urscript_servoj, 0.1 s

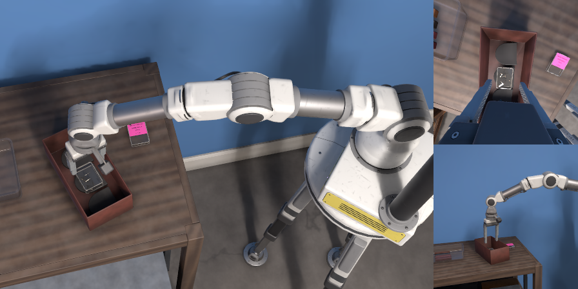R joints -37 70 -9 44 3 62 61, 606 362 99, 11 -6 -99, -46 -89 0, 62. Torso joints 395. Camera 107 865 1485, 17 -45 -88, -86 -50 9
servoj([-0.6497, 1.2293, -0.1578, 0.7730, 0.0445, 1.0834, 1.0574])
rq_move(57)
set_torso([0.395])

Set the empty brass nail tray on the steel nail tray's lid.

servoj([-0.6341, 1.1096, -0.1701, 0.9425, 0.0492, 1.0371, 1.0670])
